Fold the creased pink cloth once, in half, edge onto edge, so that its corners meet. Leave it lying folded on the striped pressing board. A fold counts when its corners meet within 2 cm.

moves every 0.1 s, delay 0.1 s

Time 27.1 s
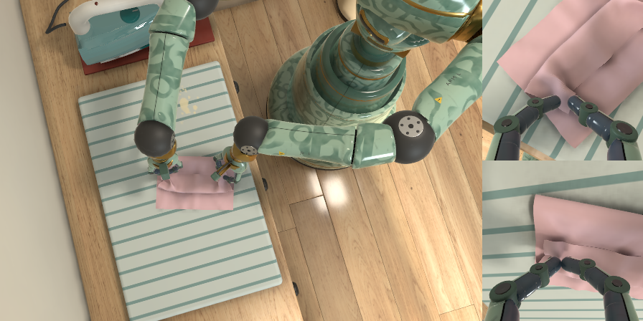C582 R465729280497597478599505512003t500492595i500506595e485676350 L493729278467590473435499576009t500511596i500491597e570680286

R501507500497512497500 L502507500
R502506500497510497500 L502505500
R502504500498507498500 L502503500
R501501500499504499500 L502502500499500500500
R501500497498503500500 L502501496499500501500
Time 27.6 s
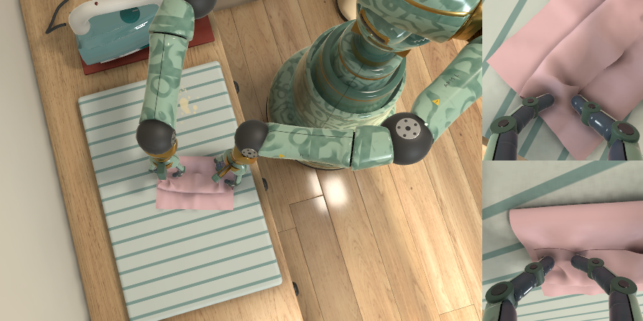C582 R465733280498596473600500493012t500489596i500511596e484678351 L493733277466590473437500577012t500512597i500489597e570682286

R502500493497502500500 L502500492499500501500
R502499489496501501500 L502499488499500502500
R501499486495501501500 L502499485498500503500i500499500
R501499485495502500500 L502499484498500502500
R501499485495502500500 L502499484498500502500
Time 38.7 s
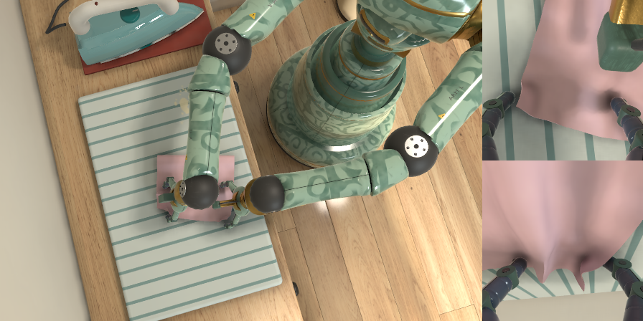C582 R463734265453588496510500400054t500467596i500532597e498689329 L493734263453588495491501600071t500541597i500459597e575688281

Ri500504500
R501497501 L502496500
R501490501t500499500i500505500 L502490500
R502483502i500501500 L502484501t500499500
R502481503i500499500 L502481502t500503500
R502485502i500498500 L502484502t500504499
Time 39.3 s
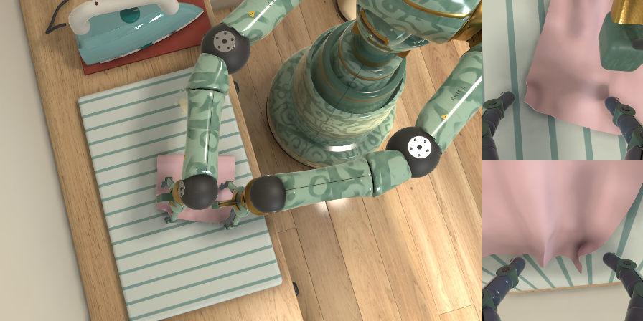C582 R463728265453588496510501400058t500466597i500535597e497687329 L493728262453588495491501600069t500539597i500459597e575685281

R502492502
hold
R501499501
hold
hold
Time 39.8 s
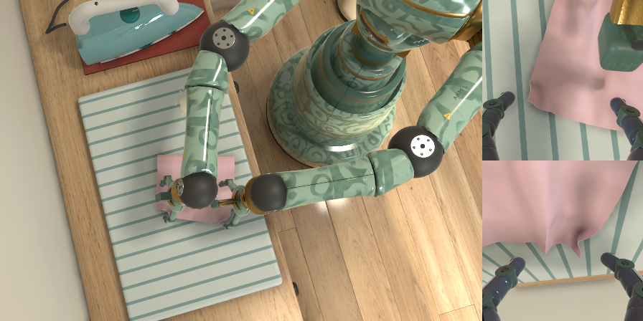C582 R463727265453588496510501400057t500466597i500534597e497686329 L493727262453588495491501600072t500542596i500459597e575685281

R502498502500493499500t500511500i500489500 L502498500500496501500t500487500i500511500
R502497501501485497500 L501498499500492501500
R502497501502482496500i500489500 L499498499500491501500t500489500i500511500
R502498501502482496500t500505500i500490500 L499498499501491501500i500511500
R502498501501482497500t500504500i500495500 L500498499501491501500t500497500i500511500
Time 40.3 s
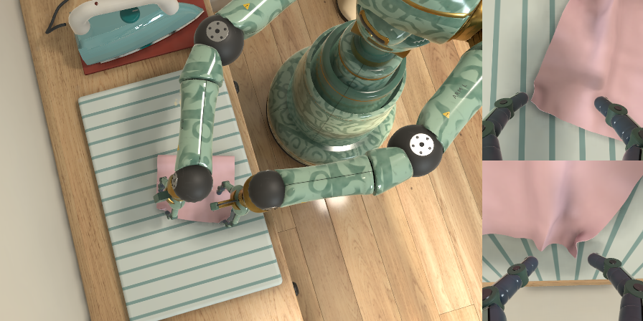C582 R464726265460591487534501406034t500477597i500522597e494686333 L492726261453587489478500598046t500529596i500472597e574684281

R501497501501481497500t500505500i500495500 L500498500500492501500t500497500i500512500
R501497501501481496500t500502499i500498499 L500497500500492501500t500495500i500505500
R502498501502483497500t500508498i500487496 L500498499501491501500t500491500i500505500
R502498501501486497500t500501500i500498500 L500498499500492501500t500496499i500507498
R502498501501489498500t500509498i500488496 L501498500500494501500t500488497i500521492
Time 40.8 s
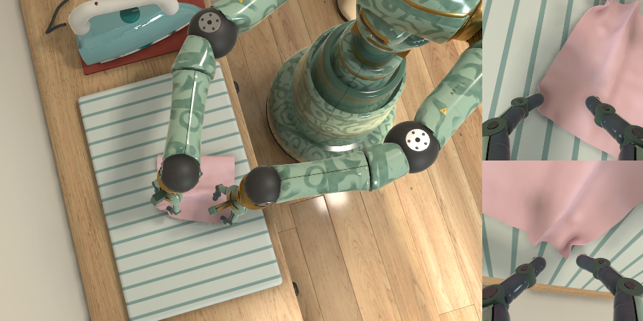C582 R464725265472593478563500422016t500484595i500512595e492686336 L491725260454587482463499593026t500520596i500483597e573683283

R501499501501493499500t500499501i500505502 Lt500497500i500505499
R502499501i500505501 Lt500488497i500513495
Lt500502501i500490503
Li500490503
R502500501 L502500501t500506502i500488503
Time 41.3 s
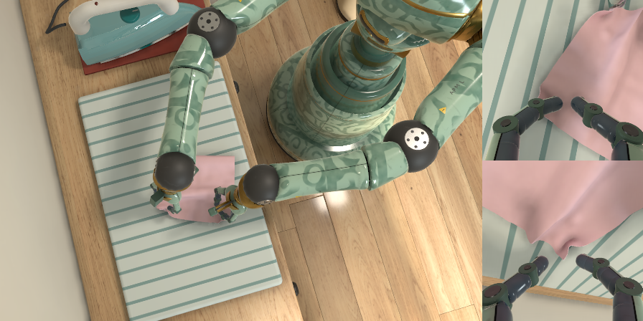C582 R464725265475594477568500426021t500484596i500516596e492686336 L491725260454587481461499592015t500515595i500489595e573683283

R501505500 L503506500
R501512499 L503512500
R501514499 L503515500e497507503
R502513500 L502515501
R502511501 L502511501
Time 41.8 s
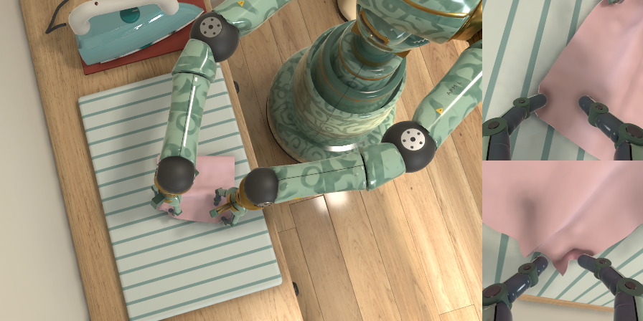C582 R463732264475594477567500426022t500484596i500516597e493689335 L491732260454587481461499592023t500517596i500483596e572686283

R502508501 L503508501
R502505501 L503505501
R502503501 L502503501
R503502501 L500503501i500499501
R505502501 L499503501
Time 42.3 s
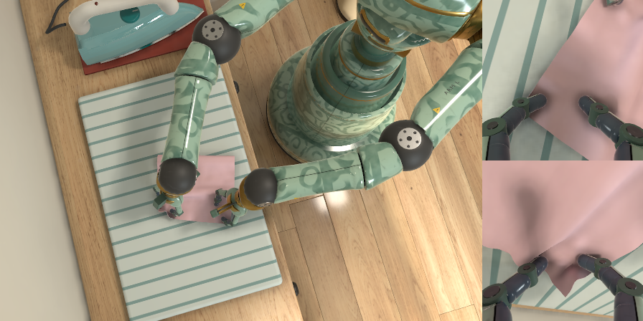C582 R464734264474594477568500426022t500483596i500516596e493690335 L491734260453586481461499592023t500517596i500483596e572687284

L499503501
hold
Ri500500501 Li500499502
Lt500501501
Rt500505500i500496500 Lt500496501i500503502
Ri500495500 Li500504501
Lt500495500
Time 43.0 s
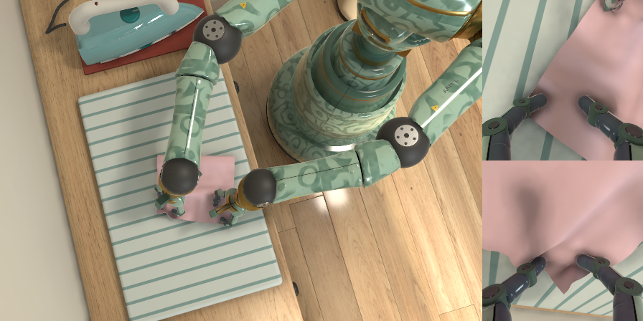C582 R464734264474594477567500426021t500483597i500515597e493690335 L491734260453586481461499592022t500516597i500484597e571688285

Rt500506500i500495500 Lt500493499i500505500
Ri500495500 Li500505500
Rt500506500i500495500 Lt500494499i500505500
Rt500507499i500495500 L501503502t500495500i500505500
Rt500508499i500495500 Lt500495500
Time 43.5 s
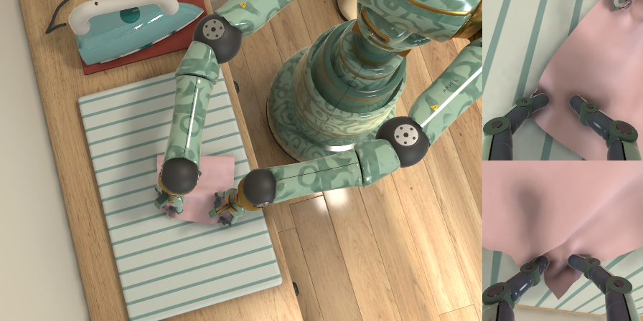C582 R464734264474594477567501426012t500484597i500508597e493690335 L490734259453586481460499592013t500509596i500485597e571688285

Ri500495500 Lt500495500i500505500
Rt500508499i500495500 Lt500495500i500501500
Rt500508499i500494500 Lt500495500
Rt500508499i500494500 Lt500495500
Rt500508499 Lt500495500i500501500
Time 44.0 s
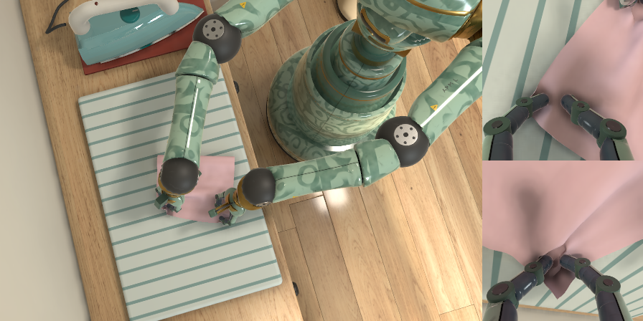C582 R464734264474594477567500426002t500489597i500502598e493690335 L490734260453586481461499592008t500503597i500484597e571688285

Rt500507499 Lt500498499i500504499
Rt500508499i500497499 Lt500493496i500512496
Rt500506498 Lt500488492i500519492
Rt500509496i500488494 Lt500487492i500518491
Rt500515492i500481488 Li500517492
